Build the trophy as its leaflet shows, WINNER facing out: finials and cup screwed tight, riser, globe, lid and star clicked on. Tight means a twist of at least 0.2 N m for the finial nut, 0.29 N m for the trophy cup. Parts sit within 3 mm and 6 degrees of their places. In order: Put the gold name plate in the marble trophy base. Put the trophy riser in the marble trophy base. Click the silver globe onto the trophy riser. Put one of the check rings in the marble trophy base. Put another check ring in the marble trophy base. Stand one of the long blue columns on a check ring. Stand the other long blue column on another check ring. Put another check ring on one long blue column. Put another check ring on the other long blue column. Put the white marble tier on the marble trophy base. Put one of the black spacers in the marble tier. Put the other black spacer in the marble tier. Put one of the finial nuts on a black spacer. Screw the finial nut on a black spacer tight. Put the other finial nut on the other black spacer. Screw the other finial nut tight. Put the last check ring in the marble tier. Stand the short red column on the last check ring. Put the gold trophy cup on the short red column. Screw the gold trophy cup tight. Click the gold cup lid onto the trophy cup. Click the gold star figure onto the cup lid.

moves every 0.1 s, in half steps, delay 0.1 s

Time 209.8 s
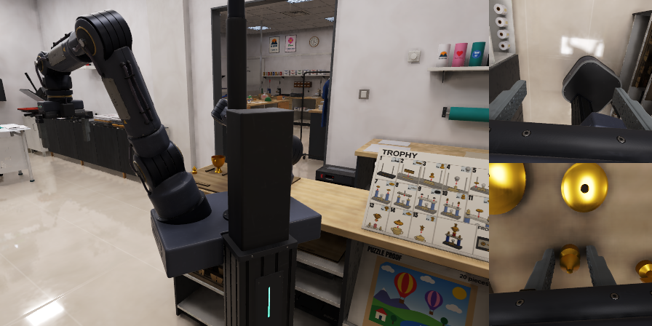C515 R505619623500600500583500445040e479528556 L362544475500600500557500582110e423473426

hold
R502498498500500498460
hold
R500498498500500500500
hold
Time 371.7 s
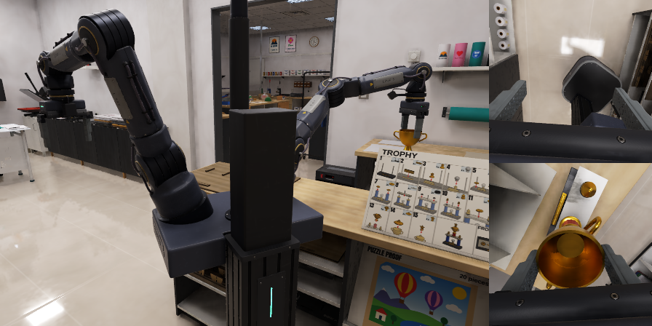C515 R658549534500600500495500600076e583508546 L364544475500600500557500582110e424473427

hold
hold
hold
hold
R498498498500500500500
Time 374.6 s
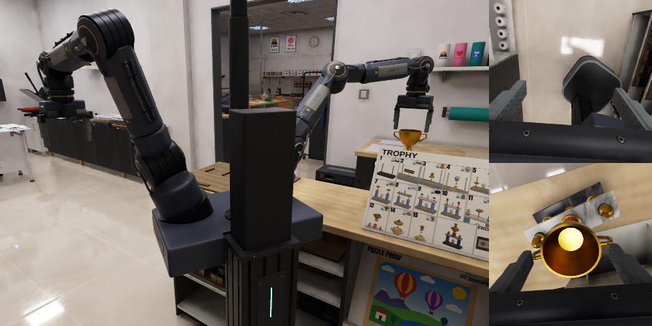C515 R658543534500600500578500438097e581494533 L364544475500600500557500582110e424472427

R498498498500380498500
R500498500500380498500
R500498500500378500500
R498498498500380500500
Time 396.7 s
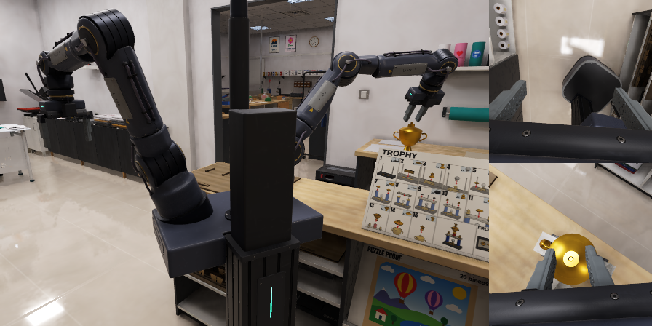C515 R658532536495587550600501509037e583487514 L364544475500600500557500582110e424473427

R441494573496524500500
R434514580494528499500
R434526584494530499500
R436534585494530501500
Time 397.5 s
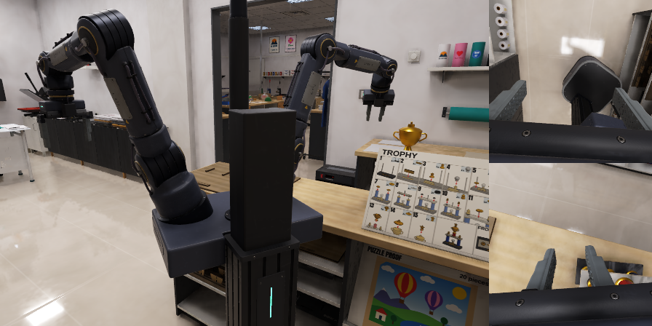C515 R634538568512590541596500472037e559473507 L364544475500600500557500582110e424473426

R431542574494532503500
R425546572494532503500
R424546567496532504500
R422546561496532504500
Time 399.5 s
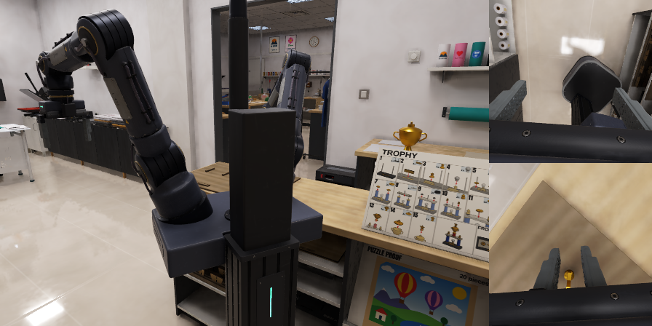C515 R538589604521598503514500401026e544485544 L363544475500600500557500582110e424473426

R416550498499524506500
R440546495500514504500
R468540495502506502500
R488528495
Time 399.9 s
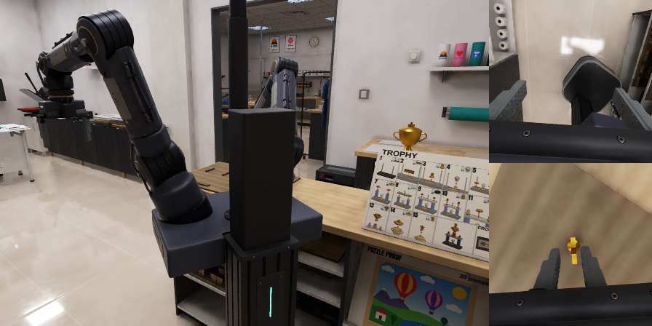C515 R523598604518598500500500400026e537489550 L363544475500600500557500582110e424473426

R498514498
hold
hold
hold
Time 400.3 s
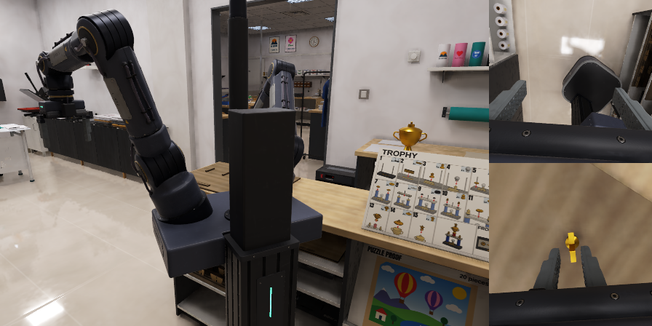C515 R521602603518598500500500400026e535490552 L363544475500600500557500582110e424473426

hold
hold
R502498498
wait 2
R502500498
hold
R502502498
R502518496
R503536494500498500500
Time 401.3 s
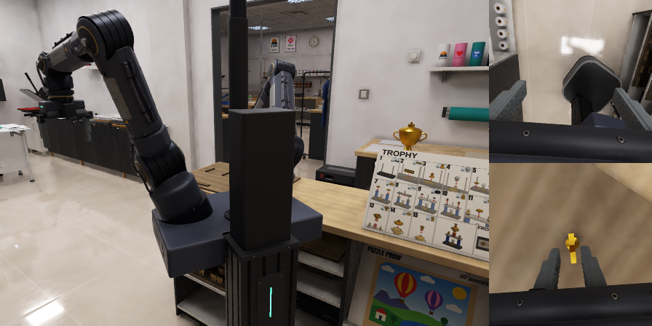C515 R521603603517598500500501400026e535490552 L363544475500600500557500582110e424473426

R505544494
R504540496
R502534496500500500500
R498528496
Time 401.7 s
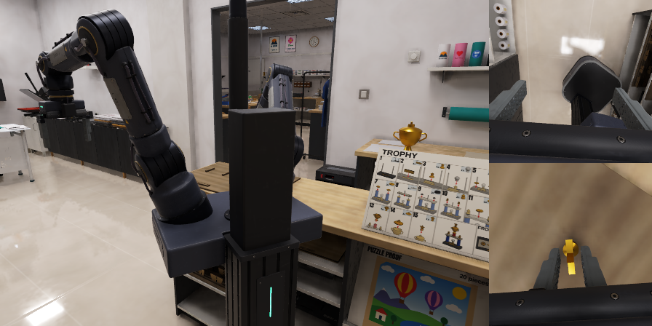C515 R522611602518598500501500400026e534494555 L363544475500600500557500582110e424473426

R498516498
hold
hold
R502498498500500500474
hold
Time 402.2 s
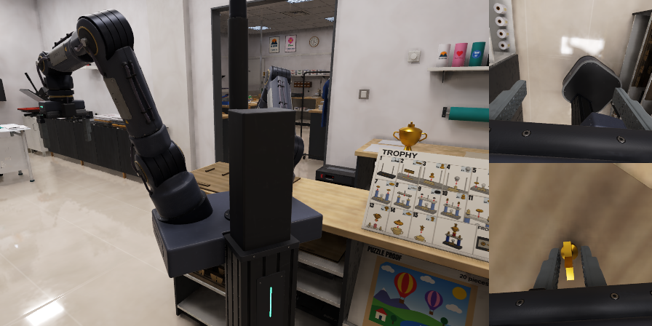C515 R522614602518598500500500400026e532496557 L363544475500600500557500582110e424473426

hold
hold
hold
hold
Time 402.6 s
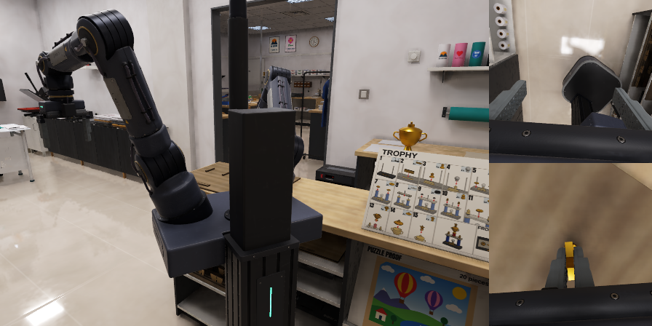C515 R522614602518598500500500400008e532496557 L363544475500600500557500582110e424473426

R500494500
R500474500
R500454502
R500450500
R500456500
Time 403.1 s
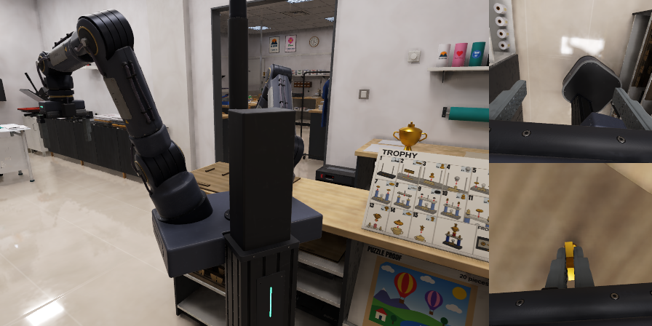C515 R522610603518598500501500400008e533493555 L363544475500600500557500582110e424473426

R500474498
R500490498
R500498498
hold
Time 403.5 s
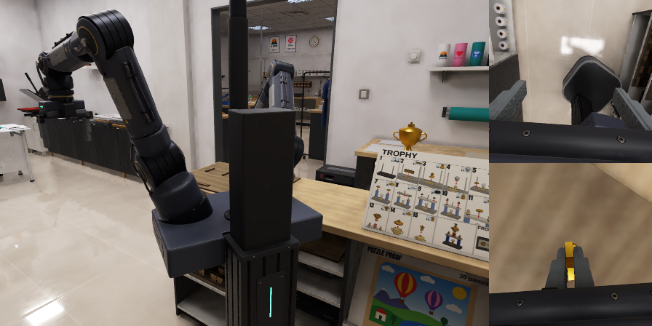C515 R521604603518598500501500400008e534491552 L363544475500600500557500582110e424473426

R504494498
R516474497
R532450497
R556430497500504500500
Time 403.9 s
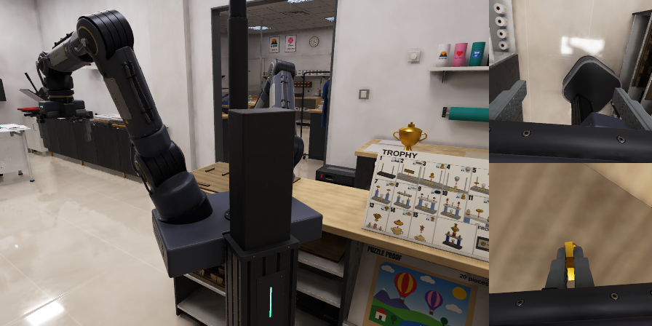C515 R523601603518598500501500400008e535490551 L363544475500600500557500582110e424473426

R574420499500506500500
R580420499500508500500
R582420499500508500500
R584418500500508500500
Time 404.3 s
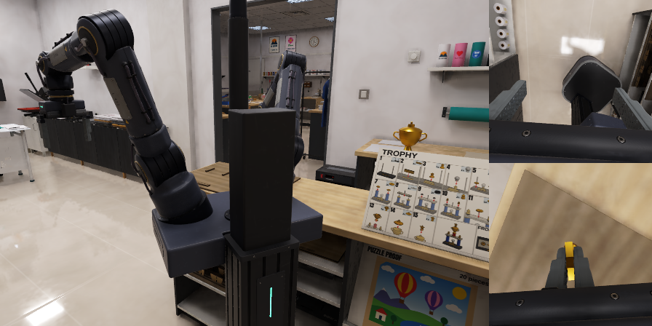C515 R538585603517598500496500400008e543483542 L363544475500600500557500582110e424473426

R586418500500508500500
R587420498500508500500
R587420498500508498500
R587422496498508498500
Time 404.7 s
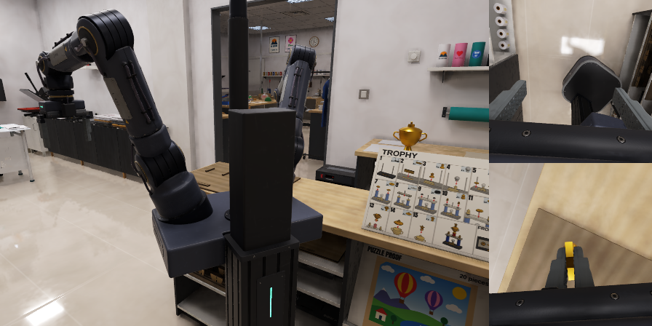C515 R555568603517599499491500400008e550479533 L363544475500600500557500582110e424473427

R589422494498508500500
R589424492500510500500
R591424490500508500500
R592424484500508500500
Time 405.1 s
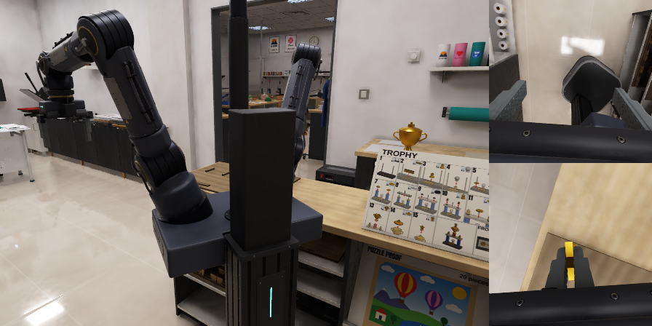C515 R576550602517599497484500401008e554478528 L363544475500600500557500582110e424473427

R590426480500508500500
R591428476500508498500
R587432472500508498500
R588438464500508500500
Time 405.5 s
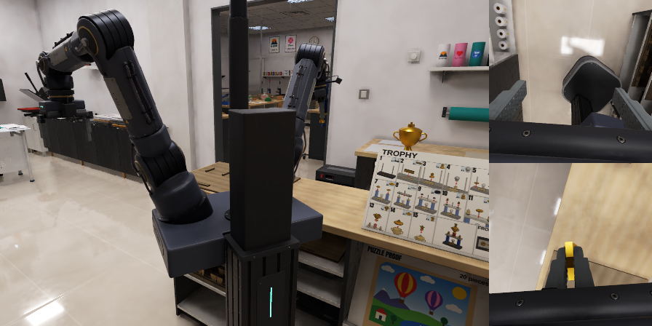C515 R592537598517598496479500402008e556478527 L364544475500600500557500582110e424473427

R589444454500508500500
R587454446500508500500
R588458440500508498500
R591462432500508498500
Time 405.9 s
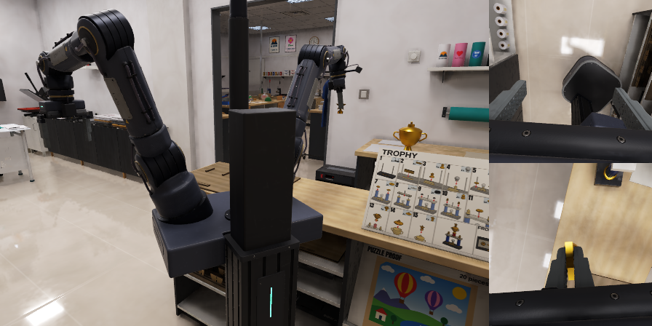C515 R610527589516599495473500404008e559478526 L364544475500600500557500582110e424473427

R587468428500508500500
R584478419500508500500
R580486411500508500500
R577492407500508498500
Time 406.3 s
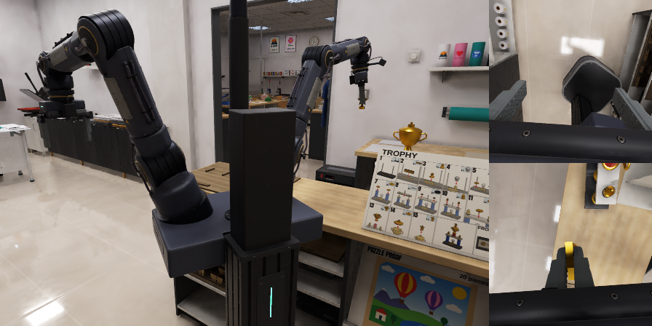C515 R628521574516599495468500405008e563479525 L364544475500600500557500582110e424473427

R573498406500508498500
R573502404500510500500
R573502404500508500500
R573504406498508500500e535516493
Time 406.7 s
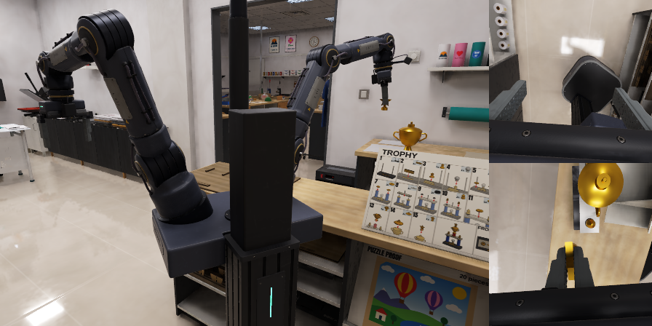C515 R644521555516599494462501407008e567480522 L364544475500600500557500582110e424473427

R571506408498508498500
R559512421500506498500
R548518438
R527526464
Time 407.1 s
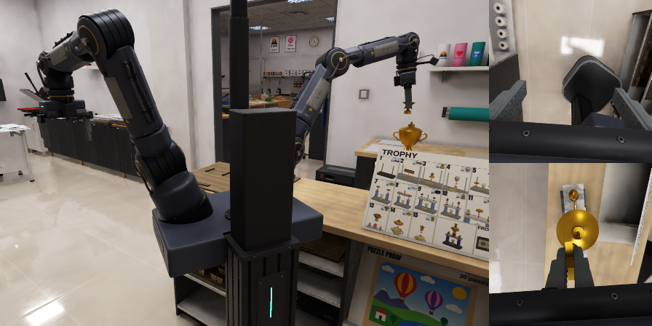C515 R657523537516598493458501409008e574483520 L364544475500600500557500582110e424472427

R507532487
R496520500
R496506500
hold
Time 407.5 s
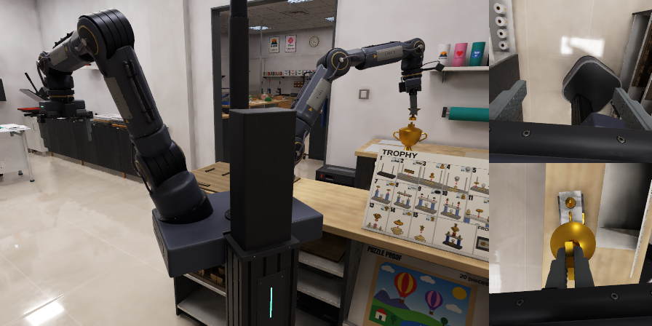C515 R659528535516598493458501409008e575484520 L364544475500600500557500582110e424472427

hold
R496500496498500500500
R493504493
hold
R496502498
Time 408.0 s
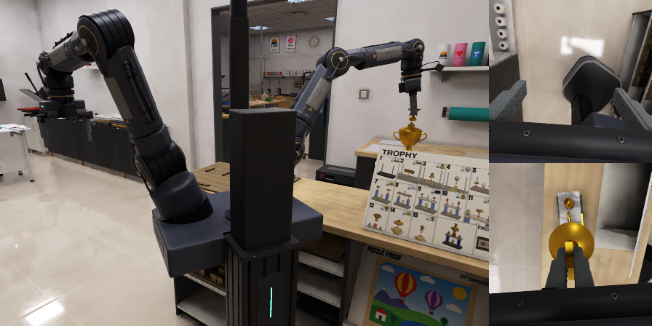C515 R659528534516598492458500409008e575483520 L364544475500600500557500582110e424472427

R498502500
R498504500
R498508500
R498514500
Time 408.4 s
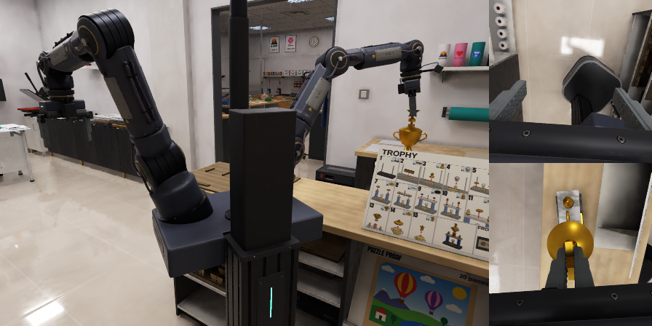C515 R659529534516598492458500409008e574483519 L364544475500600500557500582110e424472427

R498518500
R498516500
R496510500
hold
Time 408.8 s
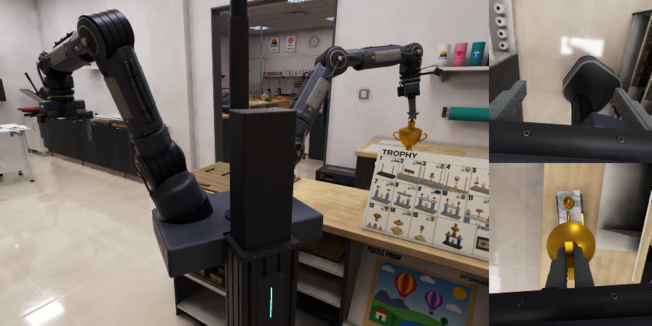C515 R659532534517598492458500409008e574483519 L364544475500600500557500582110e424472427

R496506500
R496502500
hold
hold
R496500500500502500509
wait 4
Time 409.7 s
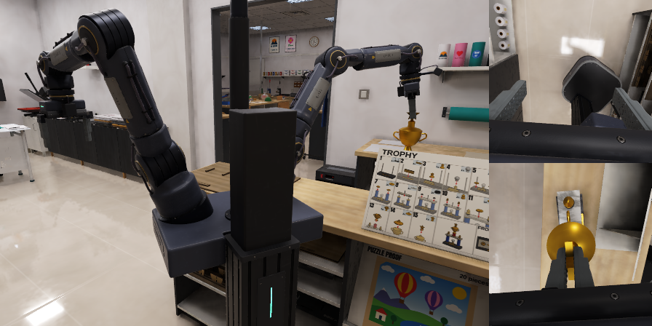C515 R659532534517598492458500409008e573483519 L364544475500600500557500582110e424472427

R496500500500500502509
hold
hold
R496498498
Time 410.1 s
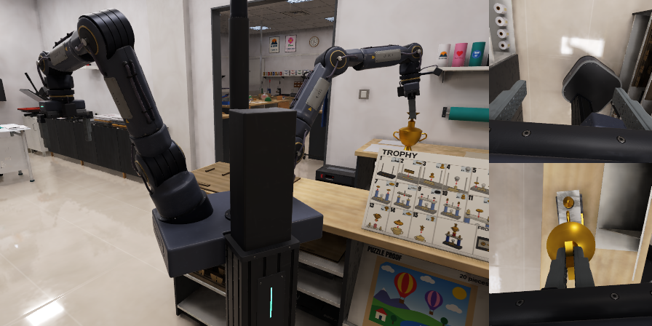C515 R659532534517598492458500409009e574483520 L364544475500600500557500582110e424472427

R498494498
R498494498500500500500
R498494498500500500509
hold
hold
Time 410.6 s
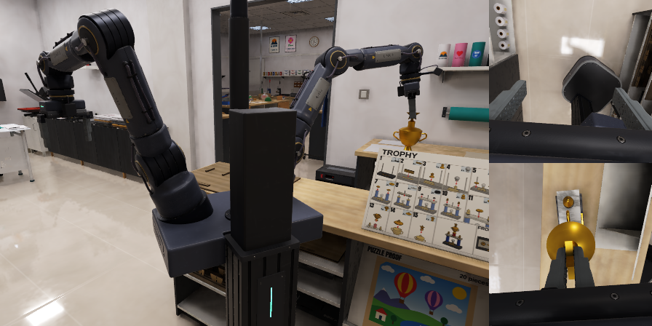C515 R659531534517598492458500409009e574483520 L364544475500600500557500582110e424472427

hold
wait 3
R498498498500500500515
hold
hold
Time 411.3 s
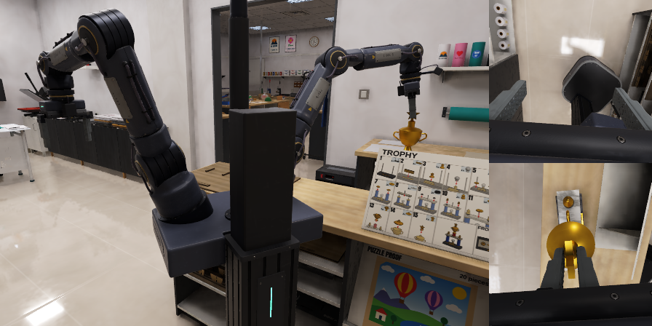C515 R659531534517598492458500409024e574483520 L364544475500600500557500582110e424472427

hold
R498484498
R496460496
R486432495
